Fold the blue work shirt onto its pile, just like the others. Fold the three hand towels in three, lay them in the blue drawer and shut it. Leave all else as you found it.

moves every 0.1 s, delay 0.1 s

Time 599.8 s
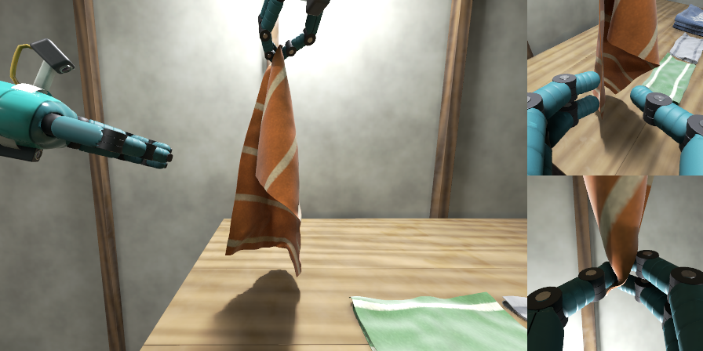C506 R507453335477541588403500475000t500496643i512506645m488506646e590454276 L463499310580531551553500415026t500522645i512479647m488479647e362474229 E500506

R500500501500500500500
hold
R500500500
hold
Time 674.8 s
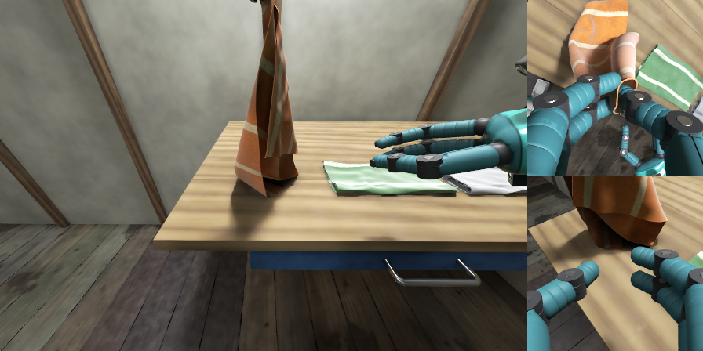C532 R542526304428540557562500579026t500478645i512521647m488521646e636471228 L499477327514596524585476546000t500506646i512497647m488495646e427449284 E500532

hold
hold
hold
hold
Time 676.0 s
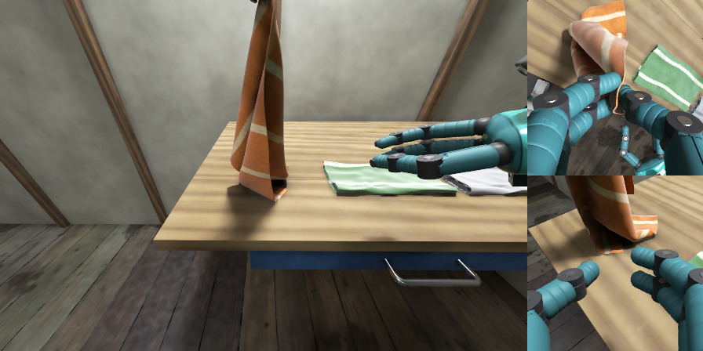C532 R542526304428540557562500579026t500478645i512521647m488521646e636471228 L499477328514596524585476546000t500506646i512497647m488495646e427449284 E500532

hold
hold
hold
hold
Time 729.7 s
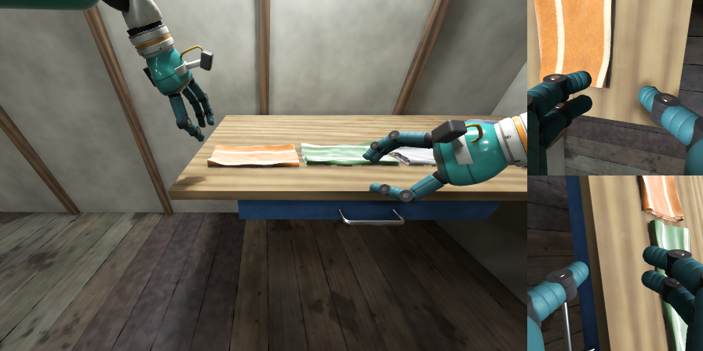C532 R555543321448561560510435575045t500468645i512531647m488531647e627459248 L465529349524594526499527404040t500529646i512472647m488472647e403481277 E500532

R509515486507502496500e507514490
R509515487506502496500
R508516487506502495500
R508515488506502495500
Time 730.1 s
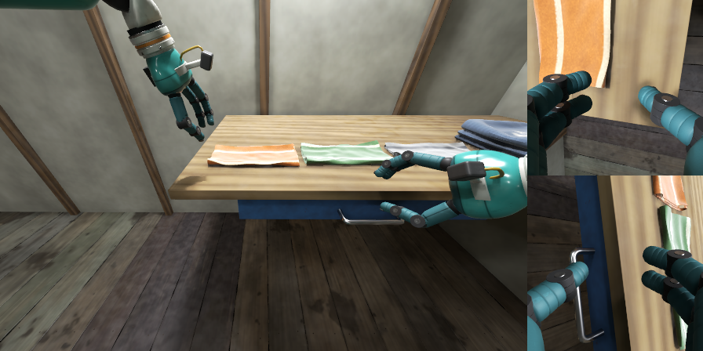C532 R558549316453558566508428569045t500468645i512531647m488531647e630465243 L465529349524594526499527404040t500529646i512472647m488472647e403481277 E500532

R507515489506502495500
R507516490506503495500
R506517491506503494500 L500501500
R505516493507504494500
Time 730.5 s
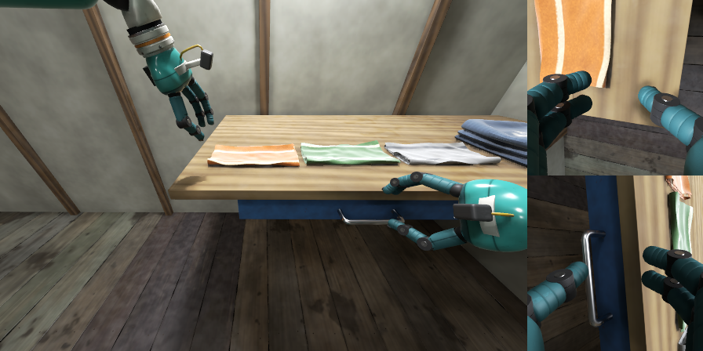C532 R562557310461555574504420560045t500468645i512531647m488531647e631471241 L465529349524594526499527404040t500529646i512472647m488472647e403481277 E500532

R504515496507504494500
R505515498507504495500
R504515499506505495500e493518507
R503514499506506495500e492519508
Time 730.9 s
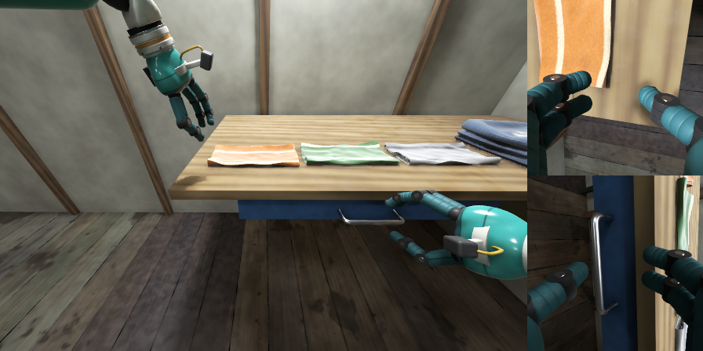C532 R565563309470549582500414552045t500468645i512531647m488531647e630479242 L465529349524594526499527404040t500529646i512472647m488472647e403481277 E500532

R502513500507507495500e491522507
R502515500507508495500
R501513501506509495500
R501514501505509496500
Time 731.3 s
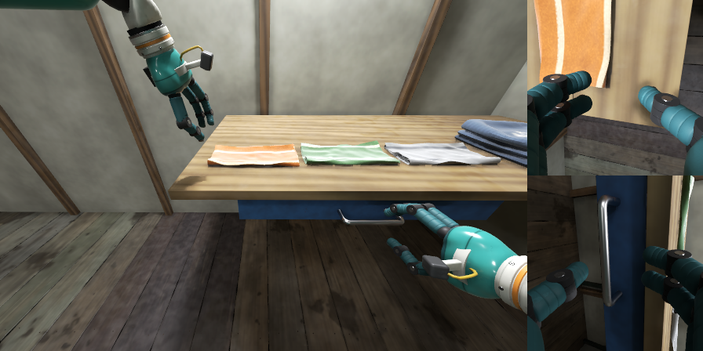C532 R566569309483543589499410543045t500468645i512531647m488531647e626489245 L465529349524594526499527404040t500529646i512472647m488472647e403481277 E500532

R500514503505510497500
R500512503505511497500
R500508501503508498500
R500502500501503499500
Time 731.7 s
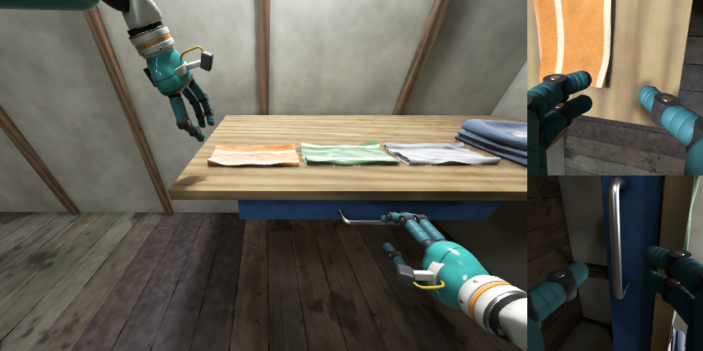C532 R566575310498537593500407537045t500468645i512531647m488531647e621500247 L465529349524594526499527404040t500529646i512472647m488472647e403481277 E500532

R500500500
hold
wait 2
R500499500
R500498499
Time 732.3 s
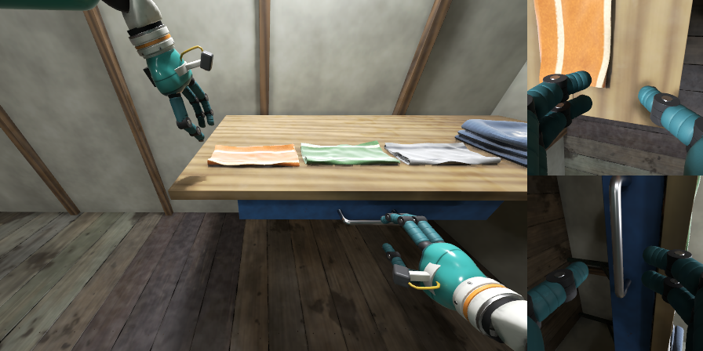C532 R566575310500536593500407536045t500468645i512531647m488531647e620502247 L465529349524594526499527404040t500529646i512472647m488472647e403481277 E500532

hold
hold
hold
R501502506
R501504512t500501500i500499500m500499500e495499507
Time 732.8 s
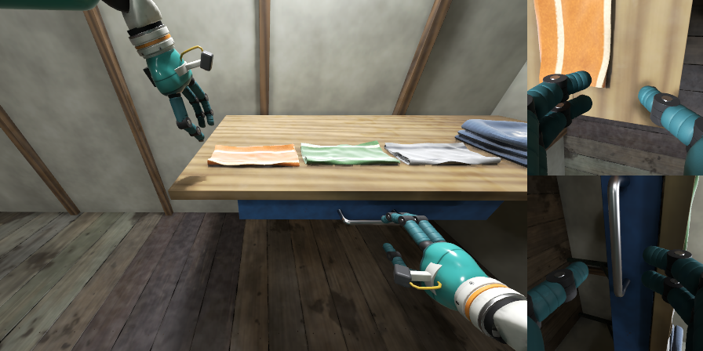C532 R566575310500536593500407536045t500468645i512531647m488531647e620502247 L465529349524594526499527404040t500529646i512472647m488472647e403481277 E500532

R500506517
R499508521499500500500t500501500m500499500
R499508523t500504499i500496499m500497499
R500508522t500502500i500497500m500498500
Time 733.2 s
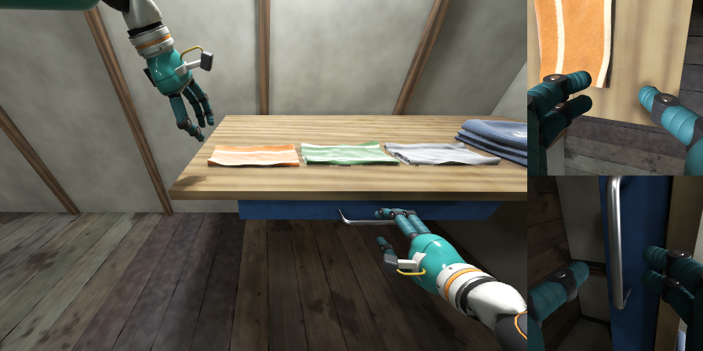C532 R566577317500537593500407537044t500469645i512531647m488530647e617502250 L465529349524594526499527404040t500529646i512472647m488472647e403481277 E500532

R500507517t500504499i500497499m500497499
R500505512t500499500i500500501m500501500
Rt500499500i500500501m500500501
R500501501t500499501i500501500
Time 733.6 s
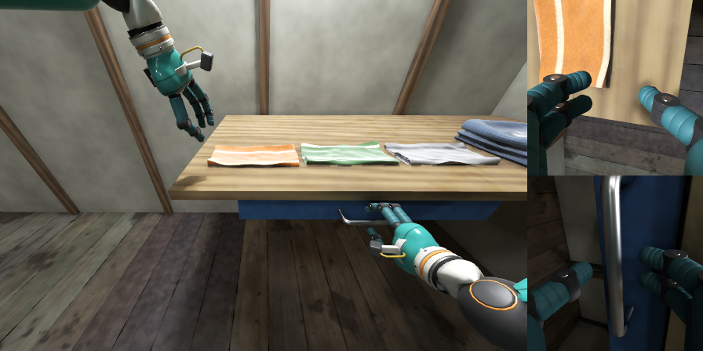C532 R566580325500537593500407537038t500472645i512528646m488528646e614504252 L465529349524594526499527404040t500529646i512472647m488472647e403481277 E500532

R500500500
hold
Rt500504500i500495500m500495500
Rt500505500i500490500m500494500
Rt500505500m500494500
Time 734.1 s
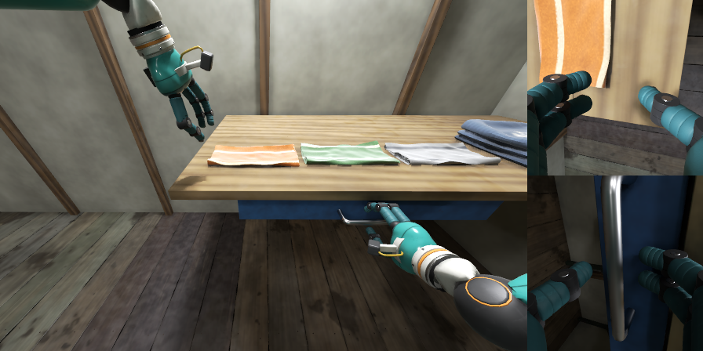C532 R566580325500537593500407537036t500473646i512526647m488526647e614504252 L465529349524594526499527404040t500529646i512472647m488472647e403481277 E500532

Rt500505500i500495500m500494500
Rt500505500i500497500m500495500
Rt500503499m500497499
Rt500510497i500491498m500492498
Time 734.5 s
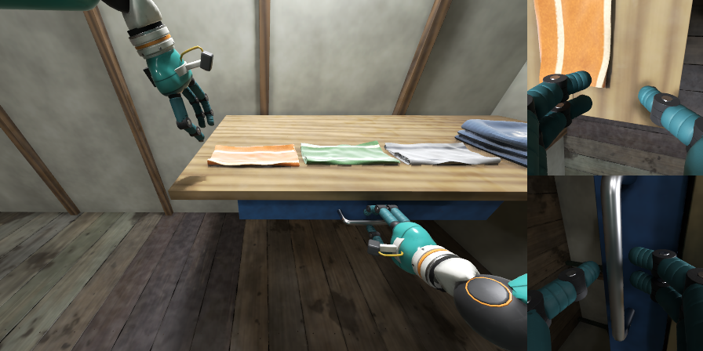C532 R566580325500537593500407537023t500479646i512519647m488520647e614504252 L465529349524594526499527404040t500529646i512472647m488472647e403481277 E500532

Rt500503499i500498499m500497499
Rt500507498i500495498m500493498
Rt500501502i500497501m500497501
Ri500498501
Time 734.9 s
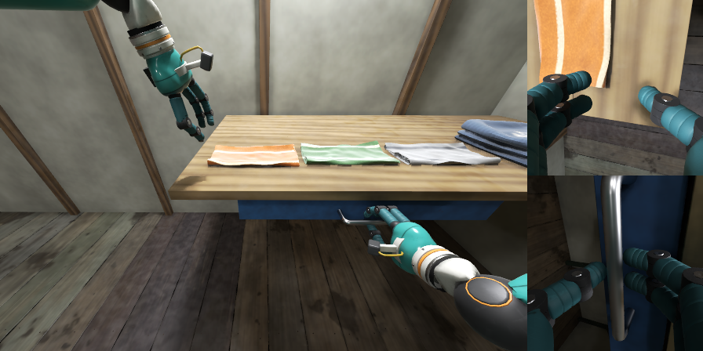C532 R566580325500537593500407537012t500485644i512514645m488514645e614504252 L465529349524594526499527404040t500529646i512472647m488472647e403481277 E500532

Rt500501502i500498502m500498502
Rt500504500i500496500m500496500
Rt500505500i500495500m500495500
Rt500505500i500495500m500494500
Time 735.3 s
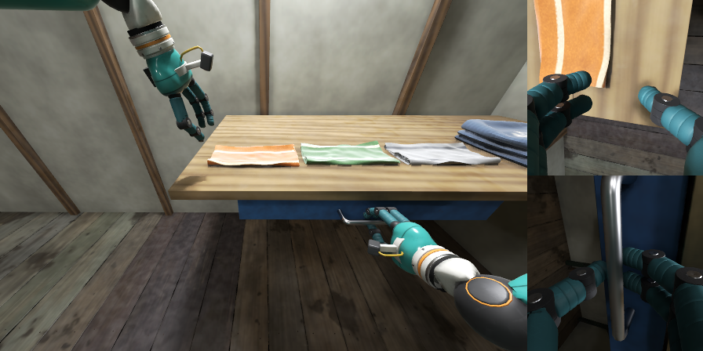C532 R566580325500537593500407537006t500487645i512511647m488511647e614504252 L465529349524594526499527404040t500529646i512472647m488472647e403481277 E500532

Rt500505500i500495500m500495500
Rt500505500i500495500m500495500
Rt500506497i500495498m500494497
Rt500514492i500489494m500489494
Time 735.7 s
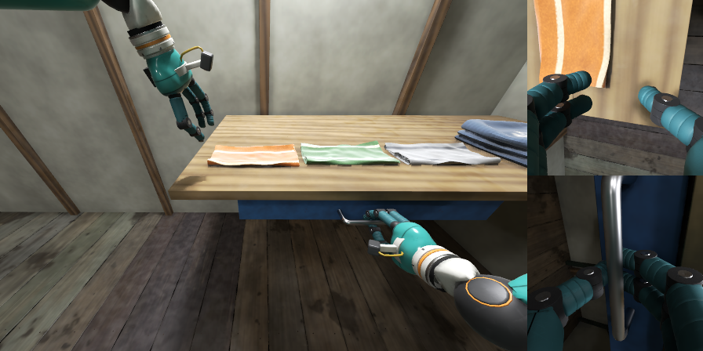C532 R566580325500537593500407537000t500493646i512505647m488505647e614504252 L465529349524594526499527404040t500529646i512472647m488472647e403481277 E500532

Rt500522487i500484491m500483491
Rt500522486i500484491m500484491
Rt500520488
Rm500485492
hold
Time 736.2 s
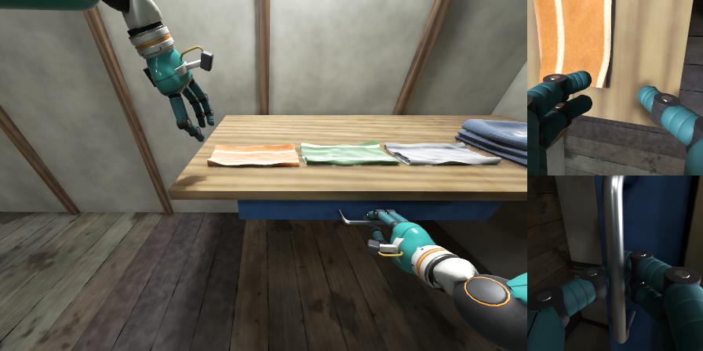C532 R566581325500537593500407537000t500496643i512501644m488501644e614504252 L465529349524594526499527404040t500529646i512472647m488472647e403481277 E500532

hold
R500498498t500520488
R500498496
R500498494
R500498492
R500498490
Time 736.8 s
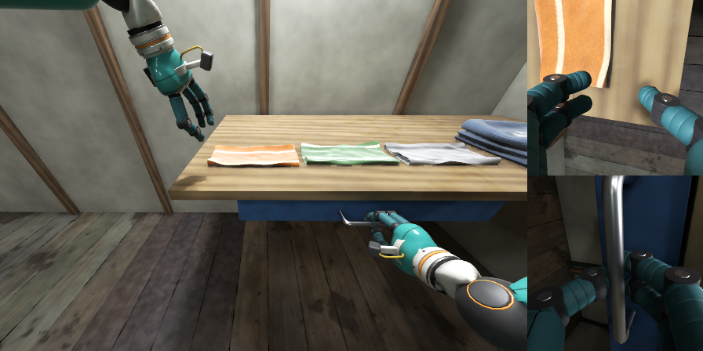C532 R566581325500537593500407537000t500496643i512501644m488501644e614504252 L465529349524594526499527404040t500529646i512472647m488472647e403481277 E500532

R500498488
R500498487
R500498485
R500498484
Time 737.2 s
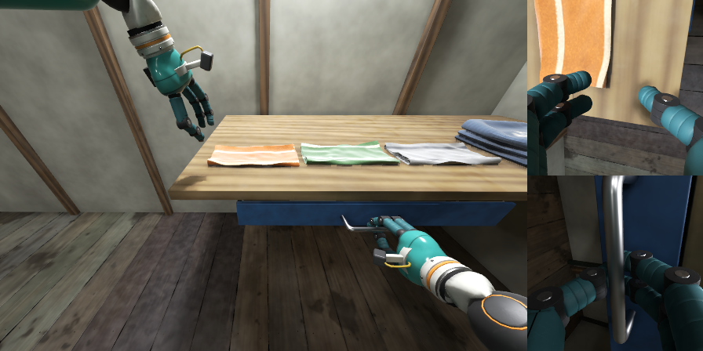C532 R566581320500537593500407537000t500496643i512501644m488501644e616505250 L465529349524594526499527404040t500529646i512472647m488472647e403481277 E500532

R500498483
R500498484
R500498484
R500498484
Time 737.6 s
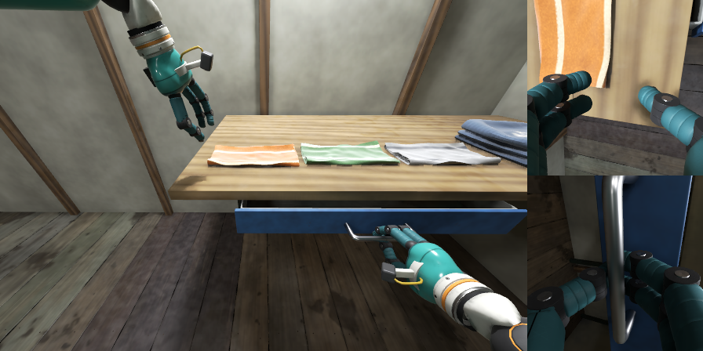C532 R566581313500537593500407537000t500496643i512501644m488501644e617506247 L465529349524594526499527404040t500529646i512472647m488472647e403481277 E500532

R500498484
R500498484
R500498483
R500498483
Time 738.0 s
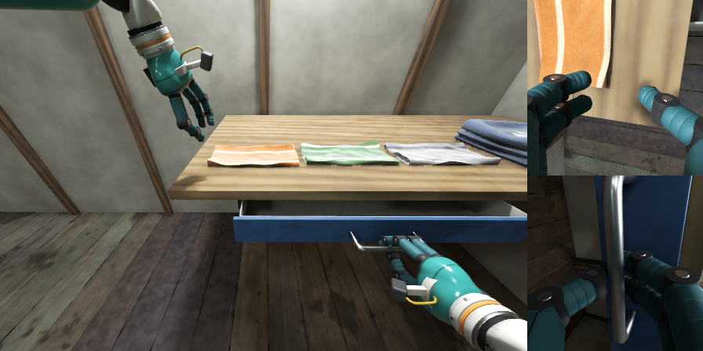C532 R566581307500537593500407537000t500496643i512501644m488501644e619507244 L465529349524594526499527404040t500529646i512472647m488472647e403481277 E500532

R501498484
R501498484
R500498484
R500498484
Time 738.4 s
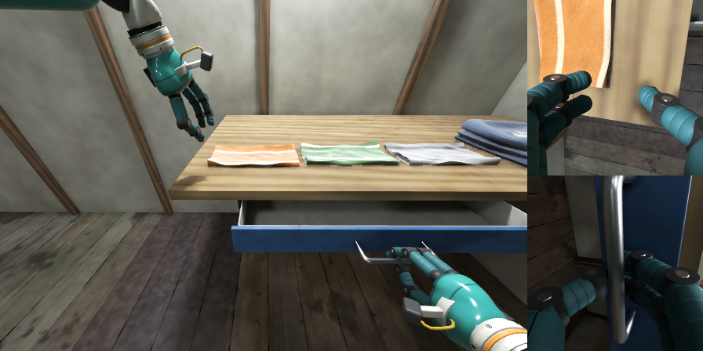C532 R566581300500537593500407537000t500496643i512501644m488501644e621508240 L465529349524594526499527404040t500529646i512472647m488472647e403481277 E500532

R501498484
R501498483
R501498484
R501498484
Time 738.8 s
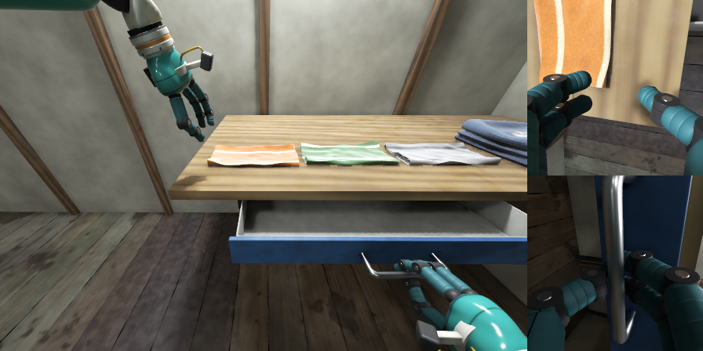C532 R566581294500537593500407537000t500496643i512501644m488501644e622509237 L465529349524594526499527404040t500529646i512472647m488472647e403481277 E500532

R501498484
R501497485
R501498486
R501498490
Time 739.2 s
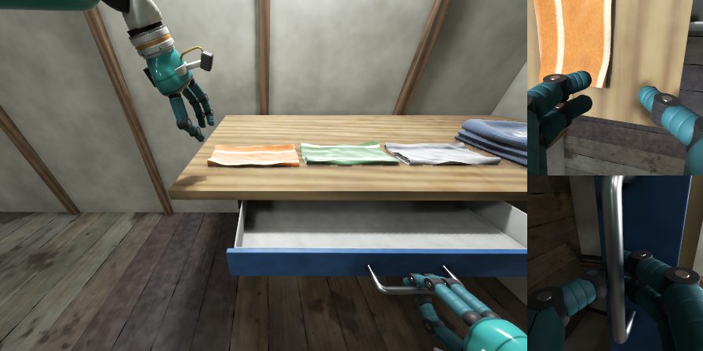C532 R566581288500537593500407537000t500496643i512501644m488501644e623510234 L465529349524594526499527404040t500529646i512472647m488472647e403481277 E500532

hold
hold
hold
R501497498
R501497495
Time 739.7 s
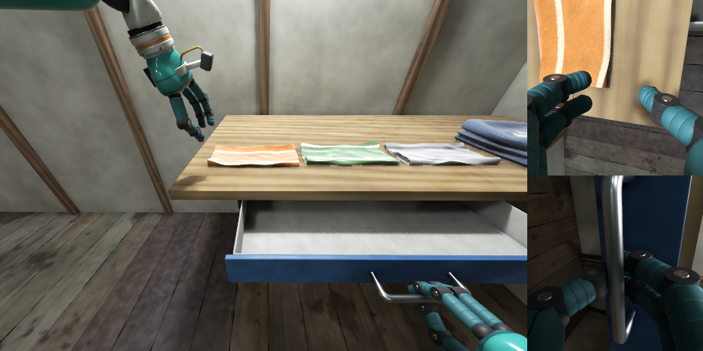C532 R566581285500537593500407537000t500496643i512501644m488500644e623510233 L465529349524594526499527404040t500529646i512472647m488472647e403481277 E500532

R501497494
R501497493
R501497493
R501497493
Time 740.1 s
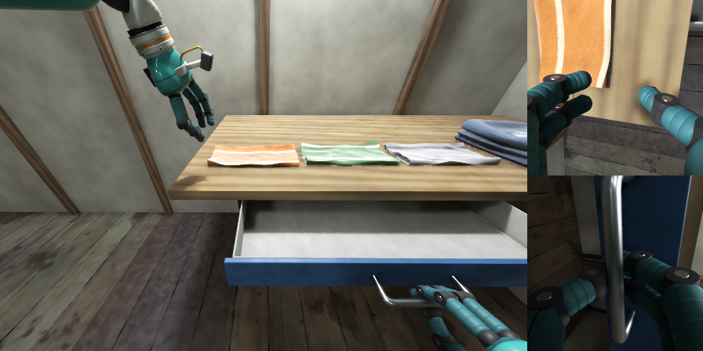C532 R566581283500537593500407537000t500496644i512501644m488500644e623511232 L465529349524594526499527404040t500529646i512472647m488472647e403481277 E500532

R501497493
R501497493
R501497493
R501497494
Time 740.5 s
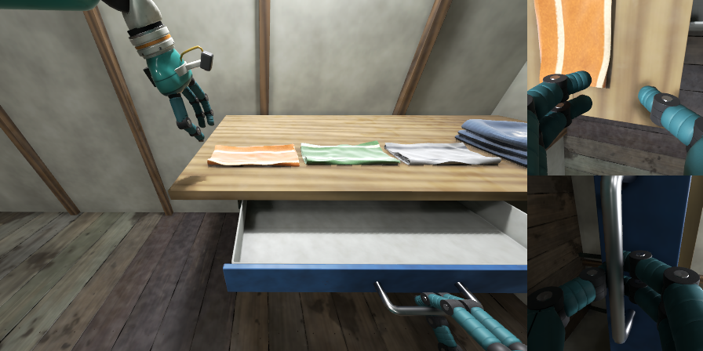C532 R566581281500537593500407537000t500496644i512501644m488500644e624511230 L465529349524594526499527404040t500529646i512472647m488472647e403481277 E500532

R501497494e501499500
R501497493e501499500
R501497493
R501497493
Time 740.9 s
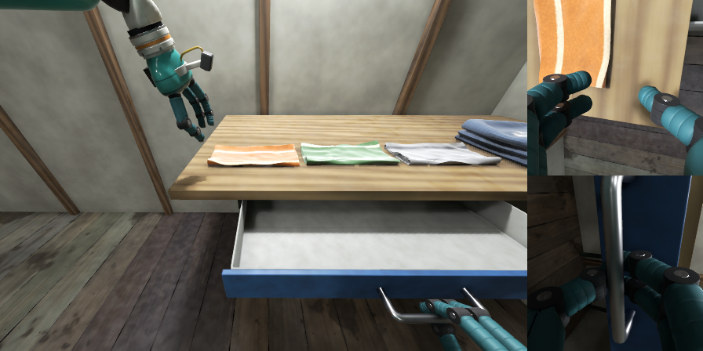C532 R566581278500537593500407537000t500496644i512501644m488500644e624511230 L465529349524594526499527404040t500529646i512472647m488472647e403481277 E500532

R501498493
R501498493
R501498493
R501498493
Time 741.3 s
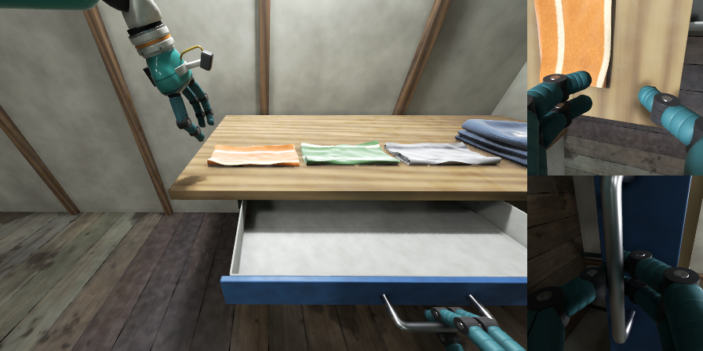C532 R566581276500537593500407537000t500496644i512501644m488500644e624512228 L465529349524594526499527404040t500529646i512472647m488472647e403481277 E500532

R501497494
R501497494
R501498494
R501498493
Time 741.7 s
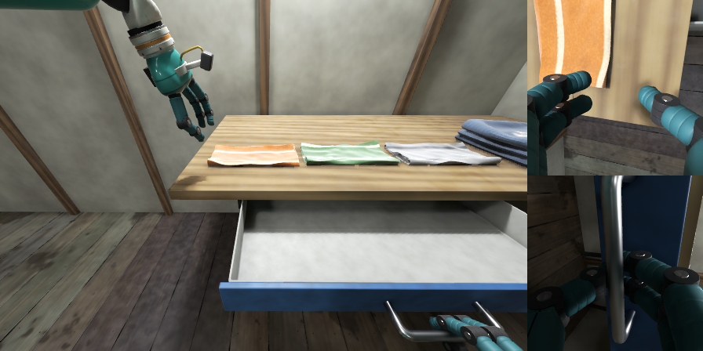C532 R566581273500537593500407537000t500496644i512501644m488500644e624512227 L465529349524594526499527404040t500529646i512472647m488472647e403481277 E500532

R501497493
R501497493
R501498493
R501498493
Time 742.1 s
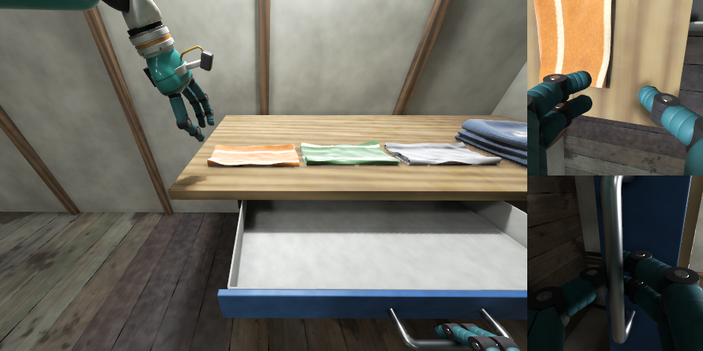C532 R566581271500537593500407537000t500496644i512501644m488500644e624513226 L465529349524594526499527404040t500529646i512472647m488472647e403481277 E500532

R501497493
R501497492
R501497493e500499500
R501497493
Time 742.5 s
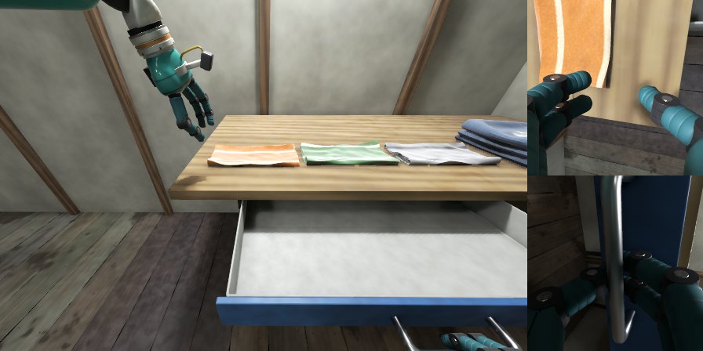C532 R566581268500537593500407537000t500496644i512501644m488500644e625513224 L465529349524594526499527404040t500529646i512472647m488472647e403481277 E500532

R501497493
R501498493
R501498493
R501497493
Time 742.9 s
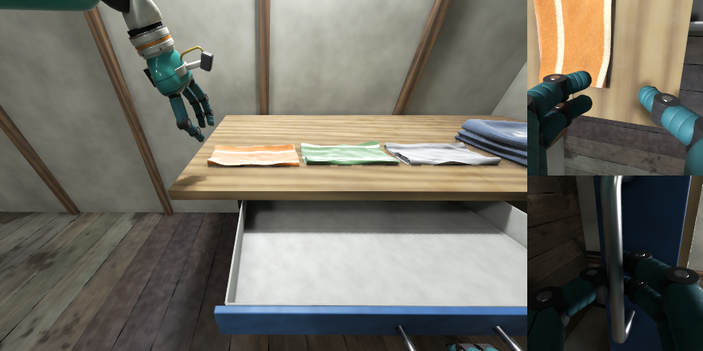C532 R566581266500537593500407537000t500496644i512501644m488500644e624514224 L465529349524594526499527404040t500529646i512472647m488472647e403481277 E500532

R501497493
R501497493
R501497493
R501497493
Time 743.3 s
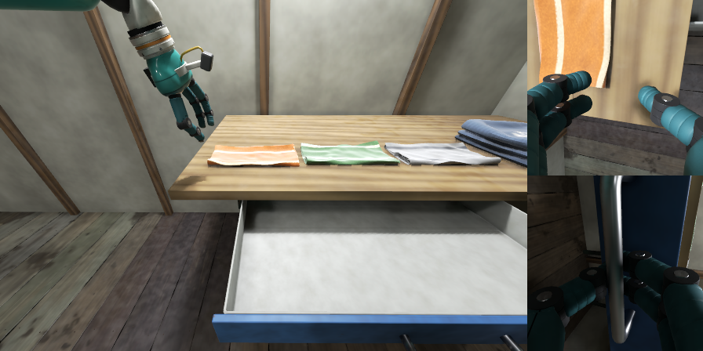C532 R566581263500537593500407537000t500496644i512501644m488500644e625514222 L465529349524594526499527404040t500529646i512472647m488472647e403481277 E500532

R501497493
R501497493
R501497493
R501497493
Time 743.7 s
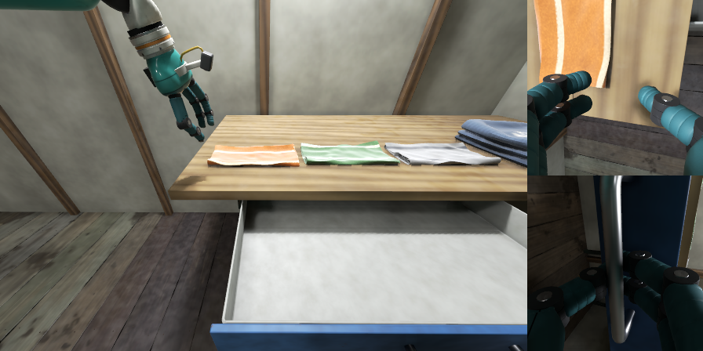C532 R566581261500537593500407537000t500496644i512501644m488500644e625515221 L465529349524594526499527404040t500529646i512472647m488472647e403481277 E500532

R501497493
R501497493
R501497493
R501497493
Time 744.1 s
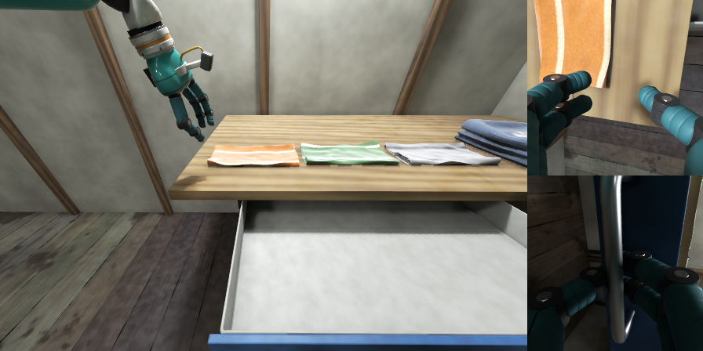C532 R566581258500537593500407537000t500496644i512501644m488500644e625515220 L465529349524594526499527404040t500529646i512472647m488472647e403481277 E500532

R501497493
R501497494e500500500
R501497494e500500501
R501497493
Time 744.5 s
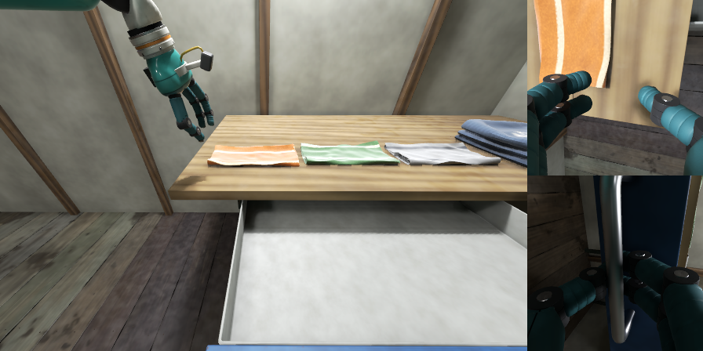C532 R566581256500537593500407537000t500496644i512501644m488500644e625516219 L465529349524594526499527404040t500529646i512472647m488472647e403481277 E500532

R501497493
R501497493
R501497493
R501497493
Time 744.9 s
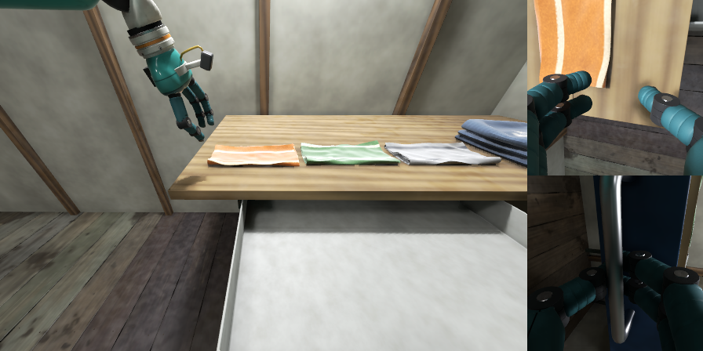C532 R566581254500537593500407537000t500496644i512500644m488500644e625516218 L465529349524594526499527404040t500529646i512472647m488472647e403481277 E500532

R501497493
R501497493
R500497494
hold
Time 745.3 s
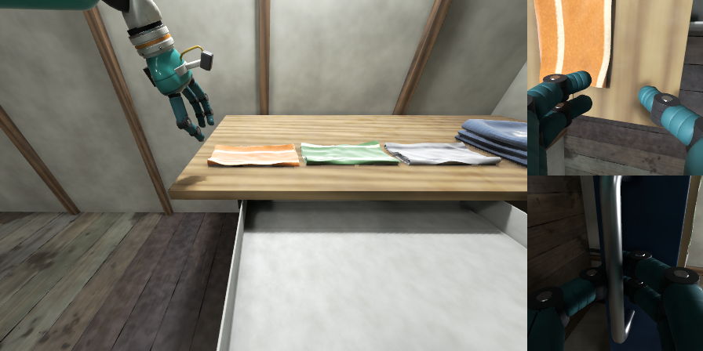C532 R566580251500537593500407537000t500496644i512500644m488500644e625516216 L465529349524594526499527404040t500529646i512472647m488472647e403481277 E500532

R501497498
hold
hold
E500509
E500531
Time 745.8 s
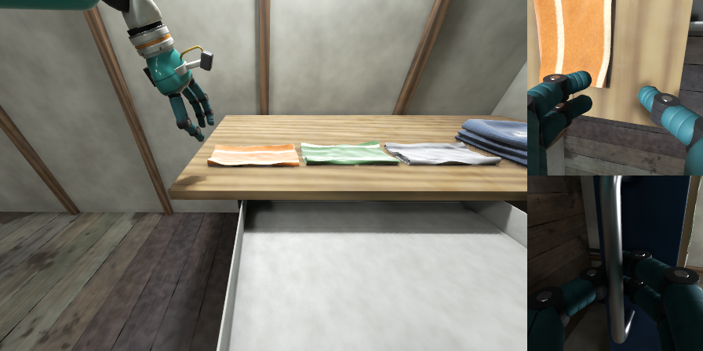C532 R566580250500537593500407537000t500496644i512500644m488500644e625517216 L465529349524594526499527404040t500529646i512472647m488472647e403481277 E500532

E500559
E500578
E500576
E500552
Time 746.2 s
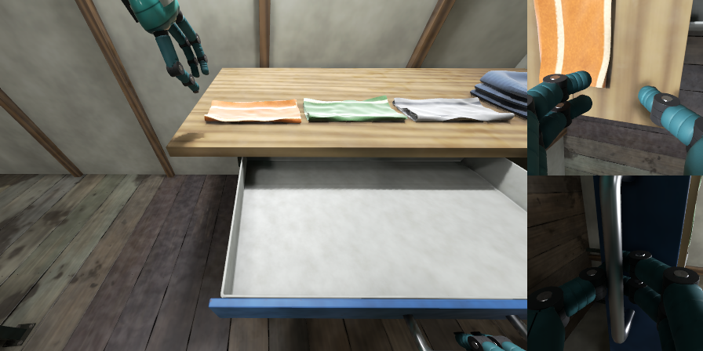C546 R566575253500537593500407537000t500496644i512500644m488500644e625511218 L465524351524594526499527404040t500529646i512472647m488472647e403476279 E500546

hold
hold
hold
hold
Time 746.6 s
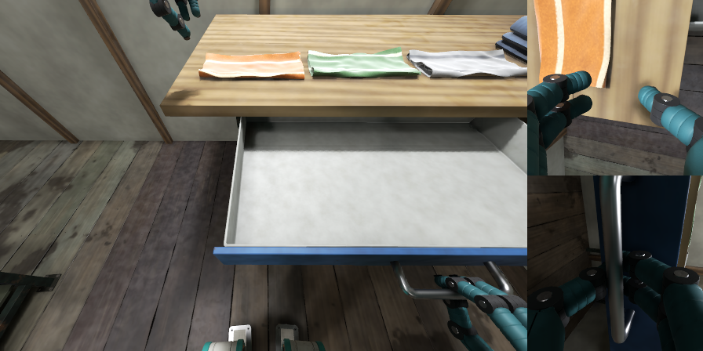C554 R566572255500537593500407537000t500496644i512500644m488500644e625509220 L465521353524594526499527404040t500529646i512472647m488472647e403473281 E500554

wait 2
R500500500 L500498500
hold
R500499499
hold
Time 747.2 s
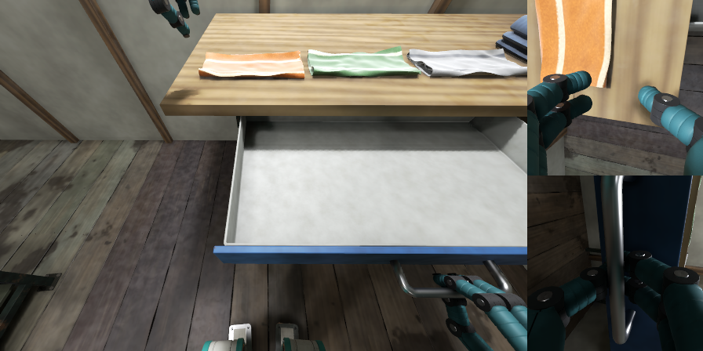C554 R566573255500537593500407537000t500496643i512500644m488500644e624509220 L465520353524594526499527404040t500529646i512472647m488472647e403473281 E500554

R500500500 L500497500
L500497500501500500500
hold
hold
hold
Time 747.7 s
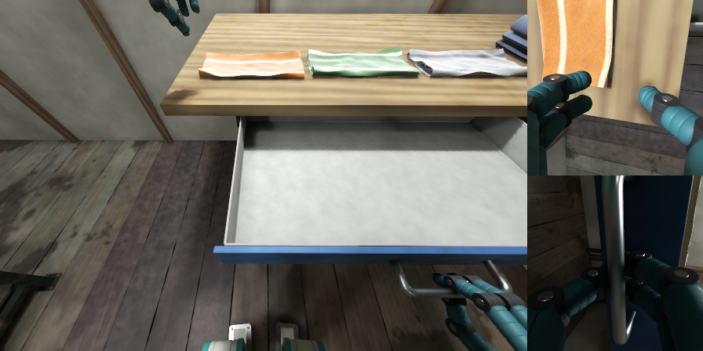C554 R566573255500537593500407537000t500497643i512501644m488500644e624509220 L465520353524593527499528404040t500529646i512472647m488472647e403473281 E500554

Rt500508496i500496498m500496498
Rt500497502i500504502m500505502
Rt500488502i500513502m500513502
Rt500480501i500519501m500519501
Rt500482501i500519501m500519501
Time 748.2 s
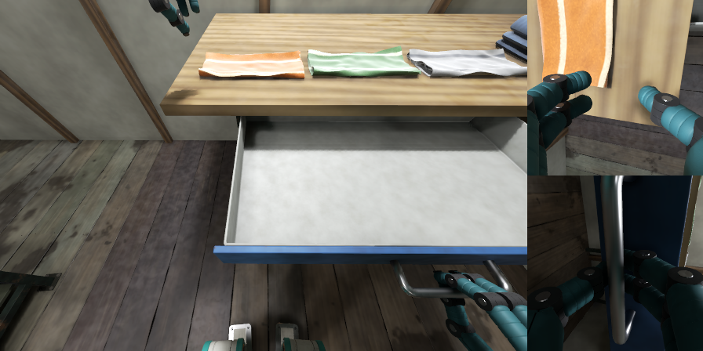C554 R566573255500537593500407537000t500490645i512507646m488507646e625509220 L465520353524593527499528404040t500529646i512472647m488472647e403473281 E500554

Rt500488500
hold
Rm500503500
hold
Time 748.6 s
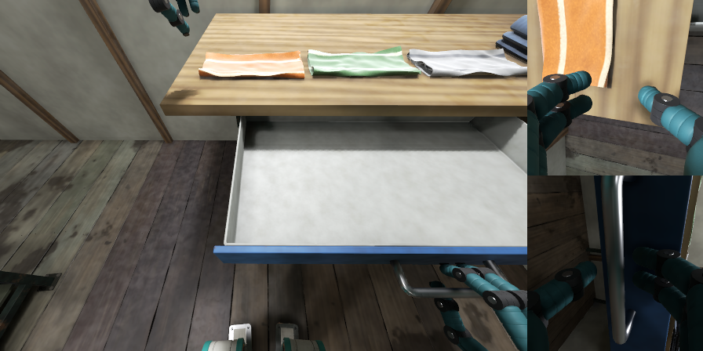C554 R566573255500537593500407537031t500475645i512523646m488523647e625509220 L465520353524593527499528404040t500529646i512472647m488472647e403473281 E500554

Ri500501500
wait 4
R500497501
hold
R500498501
hold
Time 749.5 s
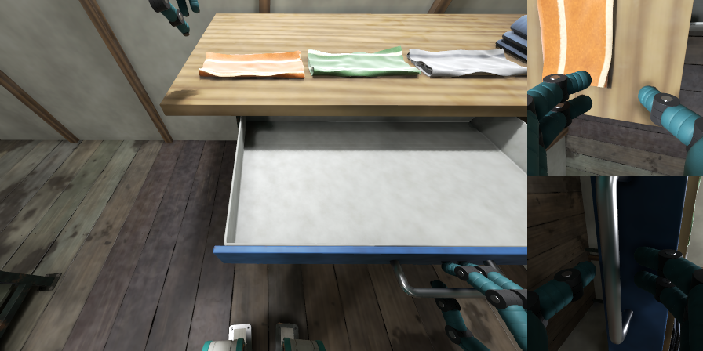C554 R566572255500537593500407537032t500475645i512524647m488524647e625508220 L465520353524593527499528404040t500529646i512472647m488472647e403473281 E500554

hold
R500496487t500499500i500501500m500501500
R501490474t500501500i500499500m500499500
R504483475503497501500t500504499i500497499m500497499
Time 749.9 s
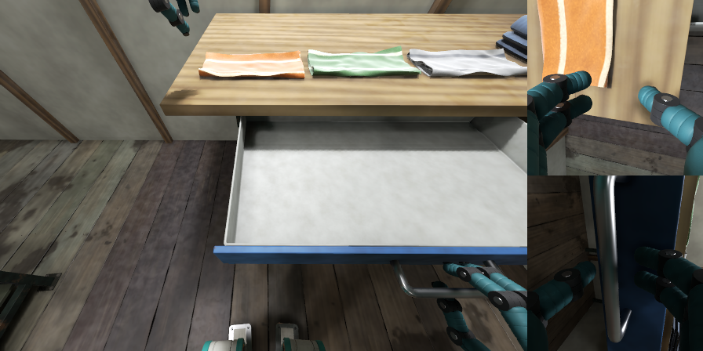C554 R566571253500537593500407537032t500475645i512524647m488524647e625508219 L465520353524593527499528404040t500529646i512472647m488472647e403473281 E500554

R506476483508493502500t500503500i500497500m500497500e511485495
R508468490511490503500e514477499 L500500500
R510463497511489504500t500506499i500495499m500495499e517469501
R512461507510487504500t500500501i500499500m500499500e518459506
